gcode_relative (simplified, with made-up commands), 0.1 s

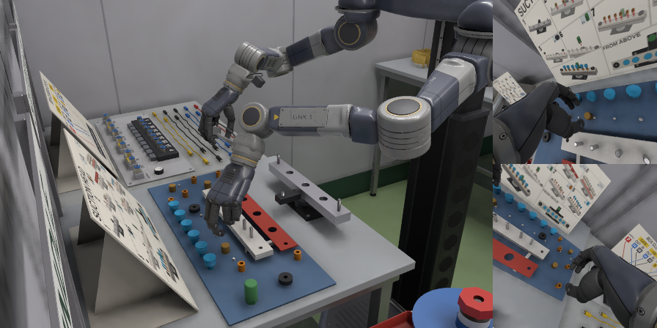R 521 -233 135, -1 0 -100, 100 0 -1, 28, tips 15 25 123, 23 68 125, 6 69 124, -10 40 66, -21 39 59. L 648 87 74, -1 0 -100, -88 -47 1, 29, tips 15 -25 124, 24 -69 125, 6 -69 125, -10 -40 65, -21 -39 59. Base. Camera 946 848 625, -38 -81 -45, -90 44 -3

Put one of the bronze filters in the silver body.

T1 G91 G1 X13.7 Y7.0 Z-16.3 A0.0 B0.0 C0.0 S31.7
T2 G91 G1 X0.5 Y0.4 Z-4.7 A-0.1 B0.0 C0.8 S31.9
